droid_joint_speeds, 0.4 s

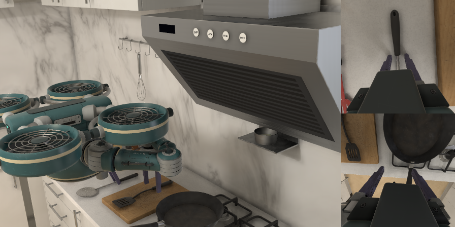R joints 85 53 -78 136 -86 97 -97, 238 -161 224, 0 0 -100, 0 -100 0, 80. L joints 24 72 -62 106 43 -46 48, 314 326 17, 35 1 -93, 1 -100 0, 36. Torso joints 719. Camera -482 -1370 1000, 53 78 -32, 81 -58 -5

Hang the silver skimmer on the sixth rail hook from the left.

[0.00, 0.00, 0.00, 0.00, 0.00, 0.00, 0.00, 0.00, -0.01, 0.02, -0.02, 0.03, 0.08, -0.05, -0.04, 0.55, 0.000]
